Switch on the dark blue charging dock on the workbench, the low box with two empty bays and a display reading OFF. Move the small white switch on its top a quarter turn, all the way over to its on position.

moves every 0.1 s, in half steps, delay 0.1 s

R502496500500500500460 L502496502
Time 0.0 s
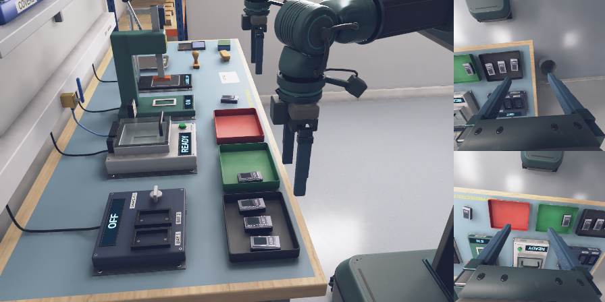C532 R518595515500600500508499400080e543533521 L525596383500600500508500400080e547533396

R493496493498496502460 L500496502500498502500
R476496483495490505460 L496496501497498506500
R456496468493482509500 L490496499497496512500
R437494454488474513460 L486494498496494518500
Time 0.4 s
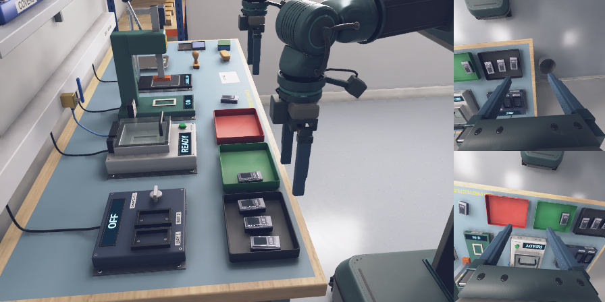C532 R515595513498600497513498401067e541533520 L524596383498600499509499400080e547533396

R430492445486470514470 L484492498496492520500
R429490441486468516500 L482490498494490519500
R431490439486468516500 L482490498494490519500
R435488440486470516500 L484488498496492520500
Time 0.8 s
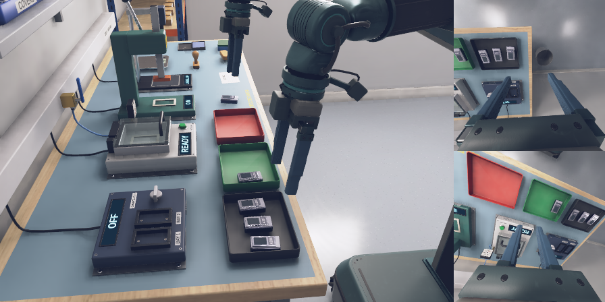C532 R500594500489599486535491407030e532532515 L520595383484599495516497401080e552532398

R435486438484468516500 L484486498496492520500
R439484436486468516500 L484484496494492519500
R441482436486468516500 L486484496494492519500
R445480437486470516500 L486482496494492519500
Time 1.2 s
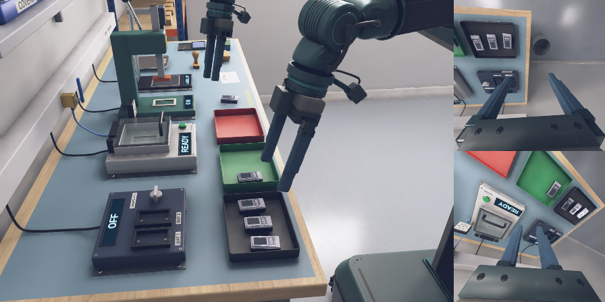C532 R486592487483595473557487419030e522533510 L516593382471595489522496403080e556533400

R449480437486470516500 L487480494496492520500
R452478436486468516500 L489478495496492520500
R453476438484468516500 L491476495494492519500
R455476436484470516500 L491474495494492519500
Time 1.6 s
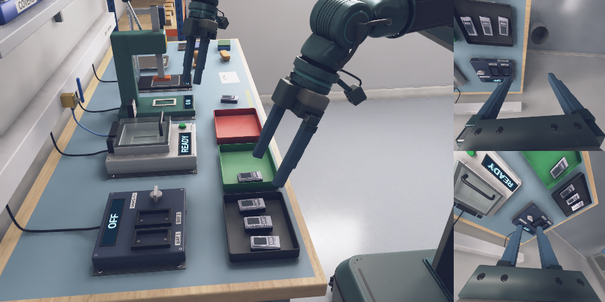C532 R474589473480589459575487436030e512533505 L513589380459590484529496404080e560533402

R459474439486470516500 L491474495494492519500
R461474439486468516500 L491472493496492520500
R465474439486468514500 L493472493496492520500
R467472440486470514500 L495470493494492519500
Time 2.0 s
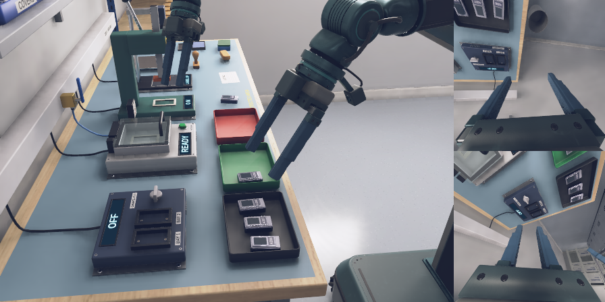C532 R465584459481582446589491456030e502533501 L511584379448582478535497406080e565533405

R471470440484470516500 L497468492494492519500
R473470444486468516500 L497468494494492519500
R474470446486468516500 L497466494496492520500
R478470447486470514500 L499466494496492520500
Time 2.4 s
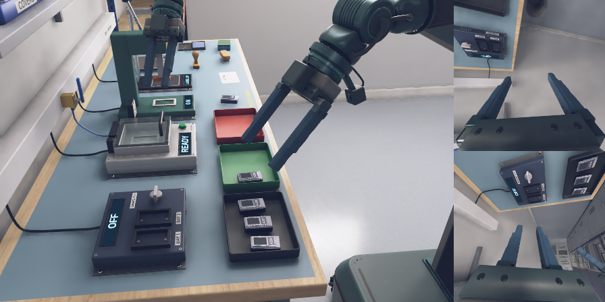C532 R459579446487574434598498478030e492533496 L509579377439573471541498409080e570533407

R483474456486474512500 L501468492496492518500
R488478466491480511500 L503474494496494514500
R494484481493486507500 L502482498497496508500
hold
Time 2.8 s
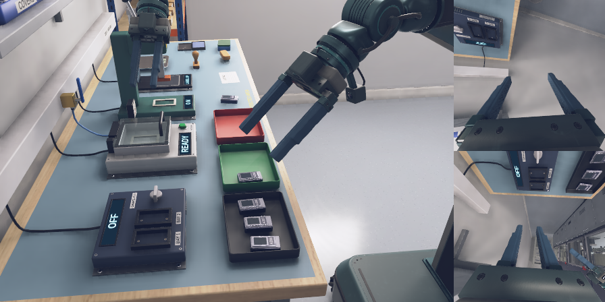C532 R455575437493567426600506496030e484533491 L509574375432565466546500411080e573533409

L502494502
hold
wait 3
R504494502
hold
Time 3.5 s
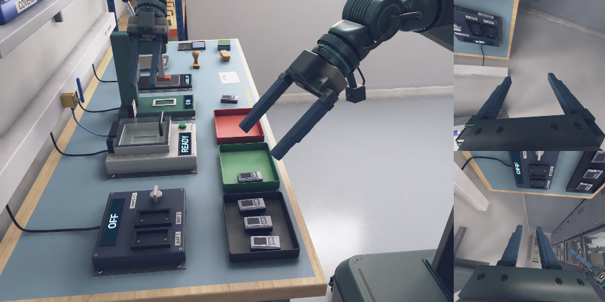C532 R455575437493567426600506497030e483533491 L509573375432565465546500411080e574533409

hold
R502496502
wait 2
R504498502 L502498502
R504506502e498512500 L502506502e500512500
R502518502e498522500 L502518502e500522500
R502528502e498534500 L502528500e500534500
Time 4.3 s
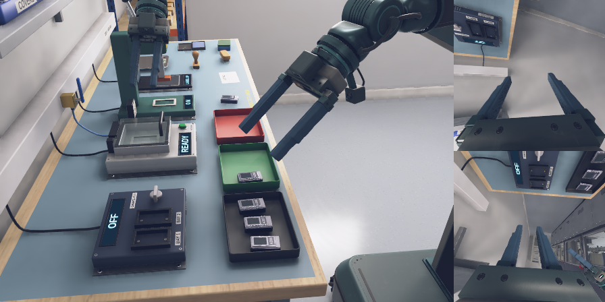C532 R455576437493567426600506497030e483533491 L509574375432565465546500411080e574533409

R502536502e498540500 L502536500e498540500
R502544502e498544498 L504544502e496544498
R502552502e497546494 L504552502e494546497
R502552500e499546494 L502552502e494546497
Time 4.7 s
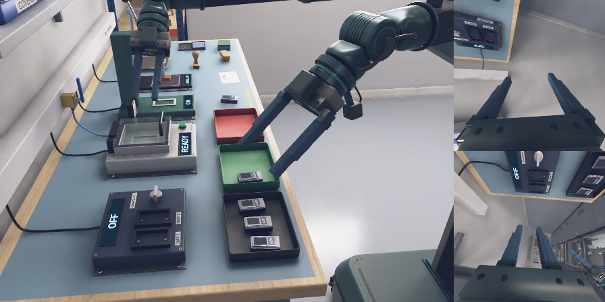C532 R455584437493567426600506497030e483541491 L509582375432565465546500411080e574541409

R502548500e499544496 L502550500e496544498
R502548500e498544498 L502548502e496544500
R504546502e498544498 L504546502e498544500
R504546502e500544500 L502546502e498544500
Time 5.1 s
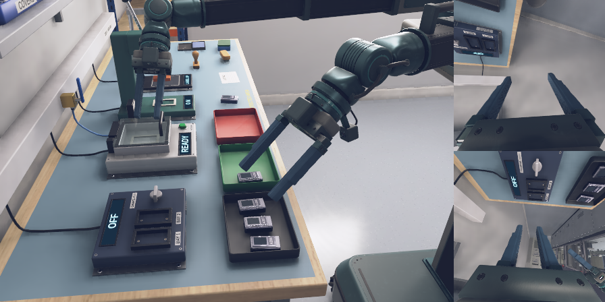C532 R455594437493568427600506497030e483551490 L509593375433566466546500411080e573551409

R502546502e498544500 L502546500e498544500
R502546500e498544500 L502546500e498544500
R502548500e498544498 L502548502e498544500
R502548502e498544498 L502548502e498544500
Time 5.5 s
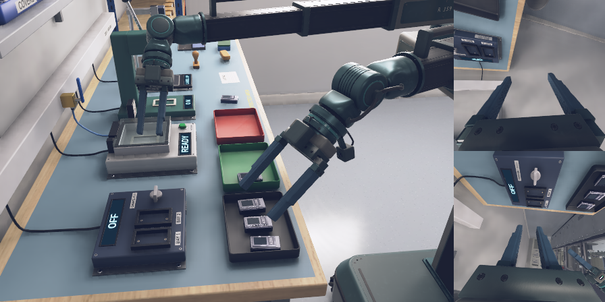C532 R455604437494568427600506497030e483561491 L509603375433566465546500411080e573561409

R502548502e498544500 L502548502e498544500
R502544502e498544500 L504544500e500544500
R502546502e498544500 L504546502e500544500
R502548502e498544498 L502548502e498544500
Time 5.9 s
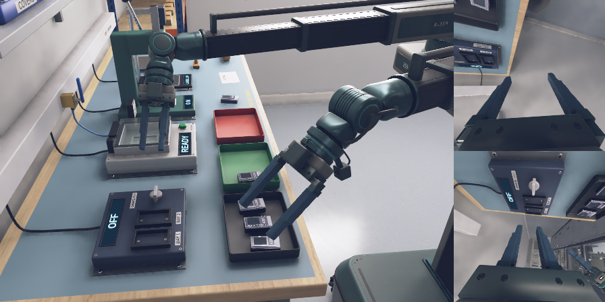C532 R455614437494568427600506497030e483571490 L509613375433566465546500411080e573571409

R502548502e498544498 L502548502e496544500
R502546500e498544498 L502546500e498544498
R502544500e498544500 L502544500e498544500
R502546500e498546500 L502546502e498546500
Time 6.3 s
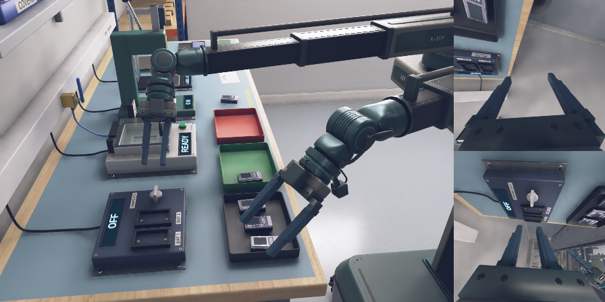C532 R455624437494568427600506497030e483581490 L509623375433566466546500411080e573581409

R502544502e500544500 L502544502e500544500
R502538502e500546504 L502538502e502546502
R502526502e499536506 L502526500e504536502
R502514502e500522502 L502514500e502522500
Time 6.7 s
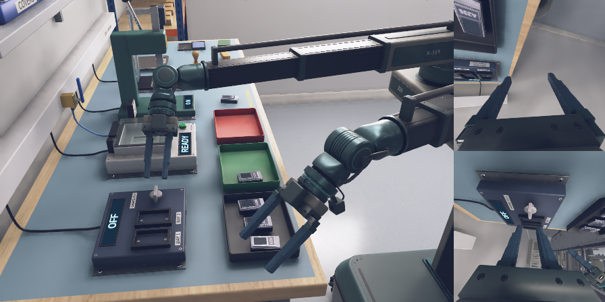C532 R455634437493567426600506497030e483591491 L509633375432565465546500411080e573591409

hold
hold
hold
L502496502
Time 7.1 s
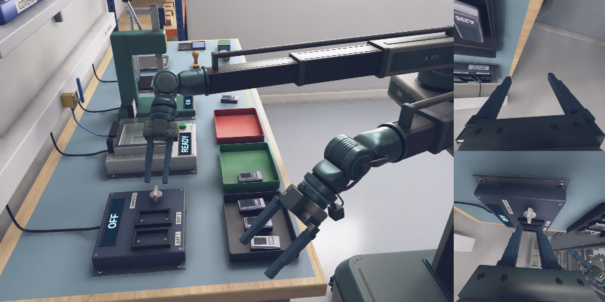C532 R455636437493567426600506497030e483594491 L509635375432565465546500411080e574594409

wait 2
R502502500504500500500
R500510498508502499500
R499514494512502499500
R497518494514502500500
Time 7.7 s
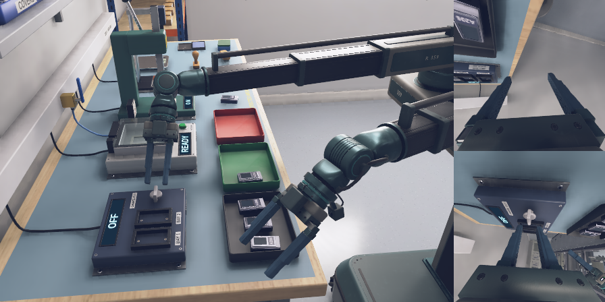C532 R455638437493569428600506497030e483594490 L509635375432565465546500411080e574594409

R499516496514502500500
R500512498510502501500
R500504500506500501500
hold
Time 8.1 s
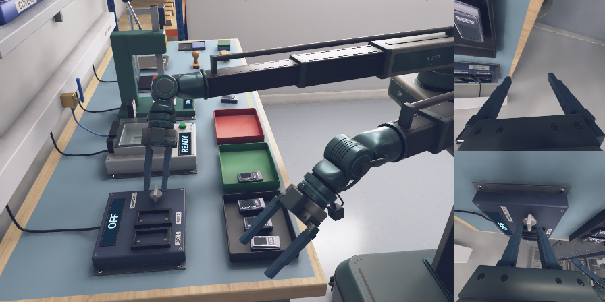C532 R454642436492575435600507496030e483594485 L509635375432565465546500411080e574594409

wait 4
R502496502500500500470
hold
hold
hold
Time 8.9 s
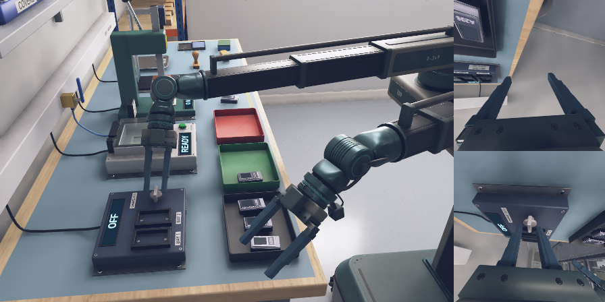C532 R454642436493576435600506496030e482594484 L509635375432565465546500411080e574594409

hold
hold
hold
hold
R502496500500506500500
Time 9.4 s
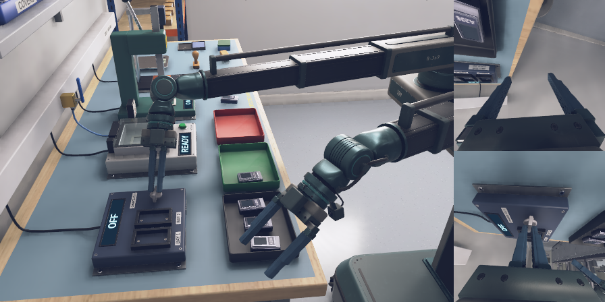C532 R454642436493576435600506496008e482594484 L509635375432565465546500411080e574594409

R502496500499514496500
R502496500499524494500
R502496500499532492500
R502496502499538494500
